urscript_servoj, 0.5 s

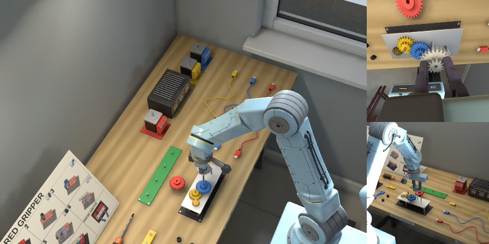R joints 22 25 22 120 -27 43 -9, 484 -37 147, 2 -1 -100, 14 -99 1, 26. Torso joints 485. Camera 119 715 1603, 29 -51 -81, -89 -45 -4
servoj([0.3922, 0.4314, 0.3857, 2.0866, -0.4716, 0.7586, -0.1623])
rq_move(164)
set_torso([0.485])

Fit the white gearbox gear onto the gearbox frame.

servoj([0.3907, 0.4389, 0.3857, 2.0886, -0.4701, 0.7563, -0.1610])
rq_move(255)
